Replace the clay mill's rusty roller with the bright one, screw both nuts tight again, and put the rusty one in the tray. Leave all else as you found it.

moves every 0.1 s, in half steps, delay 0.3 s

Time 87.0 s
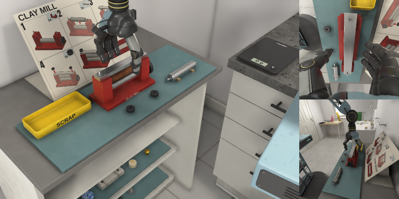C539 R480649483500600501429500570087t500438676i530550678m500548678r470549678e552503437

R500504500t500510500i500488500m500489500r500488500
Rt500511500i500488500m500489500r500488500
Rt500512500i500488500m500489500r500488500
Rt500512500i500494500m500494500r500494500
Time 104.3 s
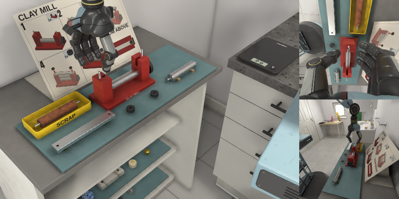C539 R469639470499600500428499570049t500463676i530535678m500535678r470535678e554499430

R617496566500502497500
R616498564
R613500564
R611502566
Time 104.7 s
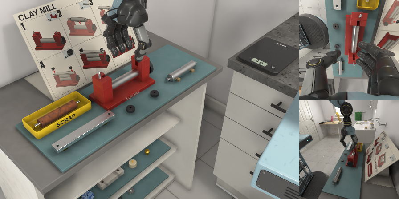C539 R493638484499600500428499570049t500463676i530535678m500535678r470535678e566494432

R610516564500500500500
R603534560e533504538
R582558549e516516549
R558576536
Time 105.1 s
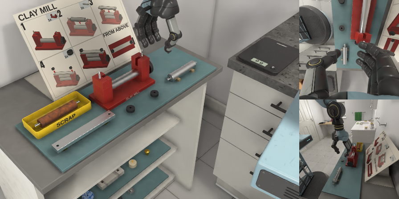C539 R516639497500600500429500570049t500463676i530535678m500535678r470535678e576492436

R533582521
R517574512
R507562504
R503550500
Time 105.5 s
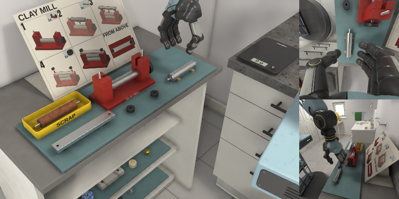C539 R532651507500600500429500570049t500463676i530535678m500535678r470534678e576496447

R501536499
R500524500
hold
hold
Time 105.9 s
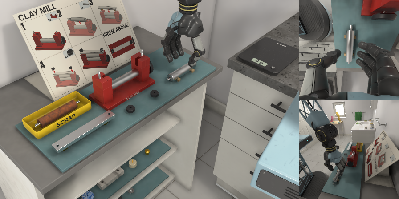C539 R533663508500600500429500570049t500463676i530535678m500535678r470534678e572501453

hold
R501500499
R500504500
R499514501500502500500
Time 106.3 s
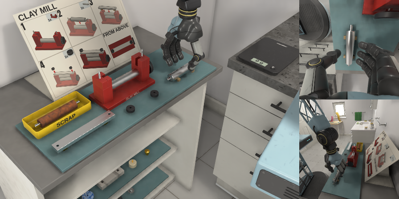C539 R533666508500600500429500570049t500463676i530535678m500535678r470534678e572502454

R496526501
R496536501
R496536501
R499526501
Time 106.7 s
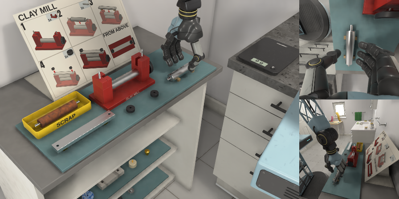C539 R533667508500600500429500571049t500463676i530535678m500535678r470534678e570503455

R500518500t500503500i500498500m500498500r500498500
Rt500506500i500495500m500494500r500494500
Rt500509500i500492500m500491500r500491500
R500502500t500512500i500489500m500489500r500489500
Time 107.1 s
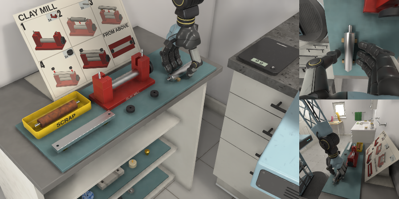C539 R532674508500600500429500571049t500463676i530535678m500535678r470534678e568507459

Rt500511500i500497500m500489500r500499500
Rt500511496i500495498m500497498r500494498
Rt500520491i500489496m500493497r500488496
Rt500528485i500482493m500488494r500481493
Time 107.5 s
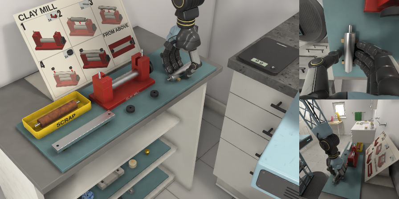C539 R532674508500600500429500571031t500471677i530529679m500526678r470528679e568507459

R501500499t500526487i500483494
R501494501t500528487i500479494m500485495r500478493
R501484501m500484495r500479494
R500472500t500527488
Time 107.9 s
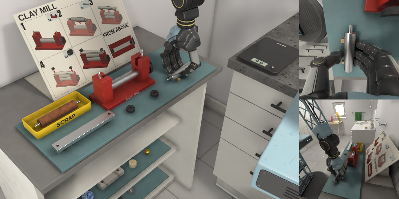C539 R532674508500600500429500571024t500476674i530529678m500523677r470528678e568507459

R500462500m500482494r500483495
R500464500
R500468500
R500478500
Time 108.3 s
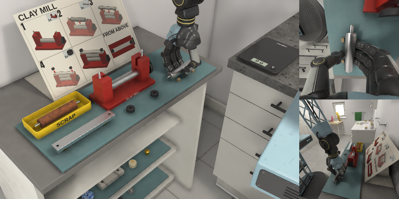C539 R532671508500600500429500571023t500477674i530524677m500524678r470524677e570505456

hold
R500498500
hold
R501494499
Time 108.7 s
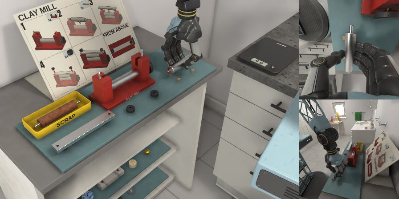C539 R532666508500600500429500571023t500477674i530524677m500524678r470524677e571502454

R500482500i500485495m500481493r500483494
R500466500
R500440500
R499420499
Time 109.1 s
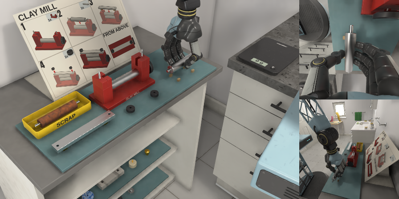C539 R532665508500600500429500571023t500477674i530524677m500524678r470524677e572502453

R486400494
R466396485
R433420470
R405454455499498499500
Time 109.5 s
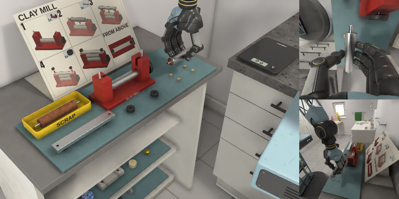C539 R532653508500600500429499571023t500477674i530524677m500524678r470524677e577495445

R388482446
R387492444
R395496447
R401496453
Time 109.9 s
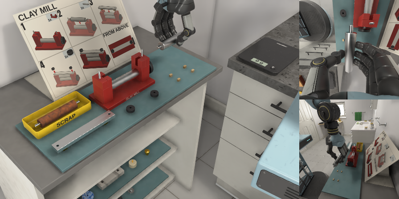C539 R517639501500600500429500570023t500477674i530524677m500524678r470524677e574493437

R411498458
R418498459
R427500464
R440506469
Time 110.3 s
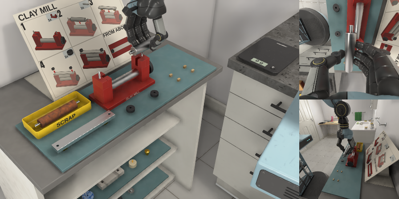C539 R496638491501600500429500570023t500477674i530524677m500524678r470524677e564496435

R458520479
R476532487
R489536494
R496532498
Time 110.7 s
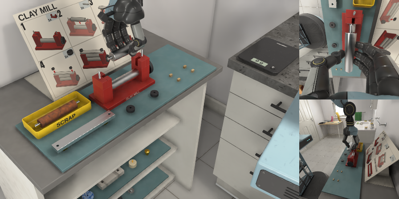C539 R482639483501600500429500570023t500477674i530524677m500524678r470524677e557499434

R500522500
R501514501
hold
hold
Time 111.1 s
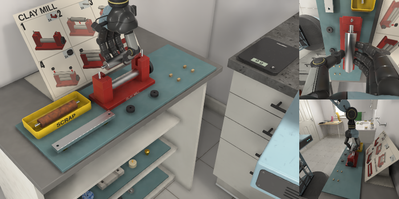C539 R480646482501600500429500570023t500477674i530524677m500524678r470524677e553502436

R501498499
Rt500526489m500480492
hold
hold
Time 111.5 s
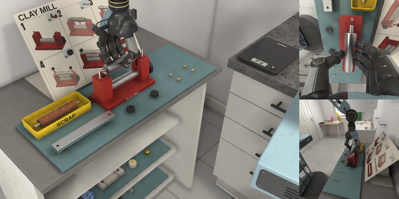C539 R480648482500600500429500570023t500477674i530524677m500524678r470524677e553502436

R499500501
R500502503
R499504501
R500504500
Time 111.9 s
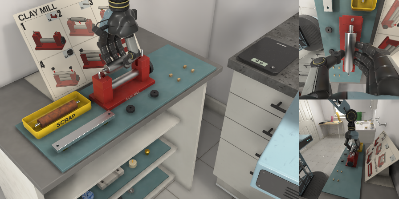C539 R480648482500600500429500570023t500477674i530523677m500523677r470523677e553502436

R500506500
R501506501
R501506501
R500506500
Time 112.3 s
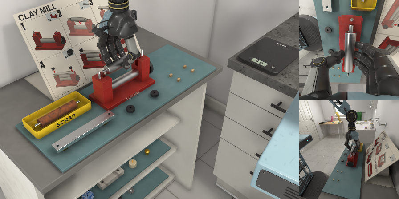C539 R480649482500600500429500570023t500477675i530523677m500523677r470523677e552503437

hold
hold
hold
hold
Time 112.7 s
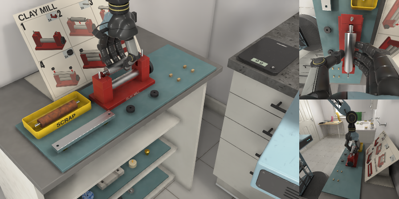C539 R480651483500600500429500570023t500477675i530523677m500523677r470523677e552503437

hold
R501504499
R501510499
R500520500
R500526500
R501528499
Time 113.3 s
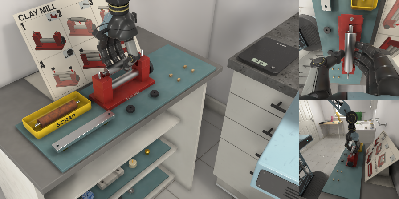C539 R480652482500600500429500570023t500477675i530523677m500523677r470523677e551504438

R500524500
R500518500
R500514500t500521492i500489497m500485495r500488497
Rt500507498i500496499m500495498r500496499
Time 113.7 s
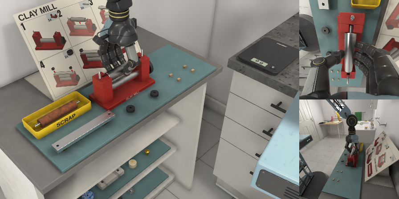C539 R480657483500600500429500570023t500477675i530523677m500523677r470523677e548506440

Rt500499500i500501500m500501500r500501500
hold
Ri500501500m500501500r500501500
Rt500500499i500501500m500501500r500501500
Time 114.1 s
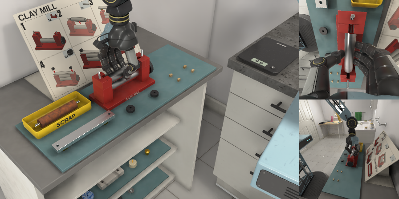C539 R480659483500600500429500570024t500476675i530523677m500523677r470523677e548507440

Rt500498500i500503500m500503500r500503500
Rt500492500i500508500m500508500r500508500
Rt500490501
Rt500492501i500505501m500505501
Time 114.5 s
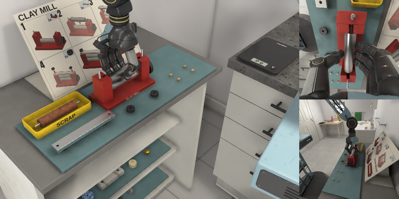C539 R480659483500600500429500570028t500474675i530525677m500525677r470525677e548507440

Rt500496501r500502501
hold
hold
hold
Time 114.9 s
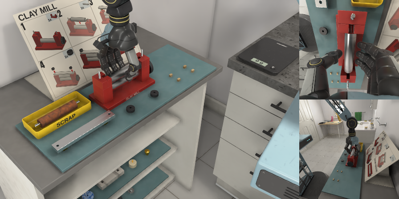C539 R480659483500600500429500570044t500465676i530533678m500533678r470533678e548507440

R500484500t500498500i500502500m500502500r500502500
R500466497
R499440490
R494424476
R478426447
R464442415
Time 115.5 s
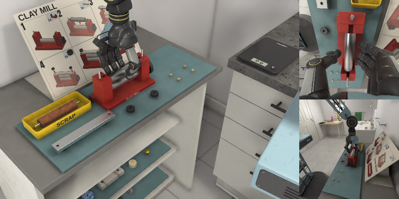C539 R480655482500600500429500570047t500464676i530534678m500534678r470534678e550504438

R451470392
R445492384e483494458
R443502384
R444504385
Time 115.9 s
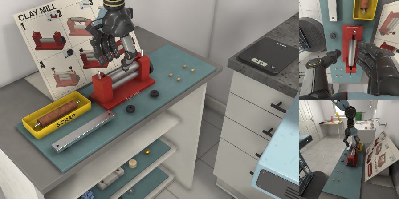C539 R475642470500600500429500570048t500463676i530535678m500534678r470535678e553498427

R447510385
R451524390
R460546414
R471562440
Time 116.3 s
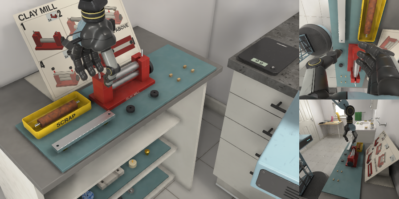C539 R463642446500600500429500570048t500463676i530535678m500534678r470535678e547499419

R484572466
R493570481
R499560493
R500548497
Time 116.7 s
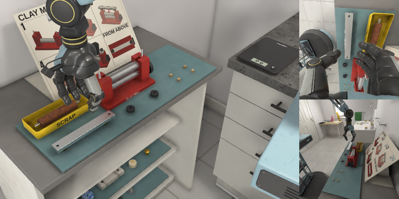C539 R456652429501600500429500570048t500463676i530535678m500534678r470535678e538505415

R501534499
R501522501
R501510501
hold
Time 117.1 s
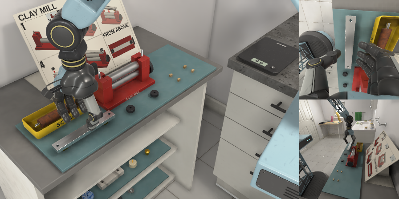C539 R455663428501600500429500570048t500463676i530535678m500534678r470535678e532510416

hold
R500510500
R500520500
R500526500
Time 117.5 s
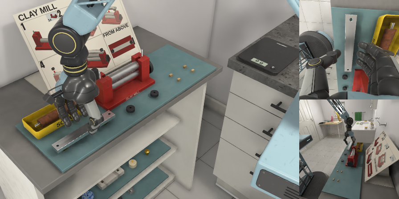C539 R455665428500600500429500570048t500463676i530535678m500534678r470535678e531510416

R501524499
R503518500
R501514501t500502500i500498500m500498500r500498500
Rt500505500i500494500m500494500r500494500
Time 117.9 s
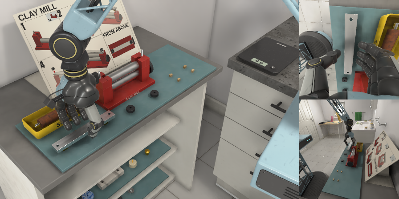C539 R455670428500600500429500570048t500463676i530535678m500534678r470535678e529513416

R500502500t500509500i500491500m500491500r500491500
Rt500511500i500489500m500489500r500489500
Rt500505500i500498500m500499500r500499500
Rt500507498i500496499m500496499r500496499
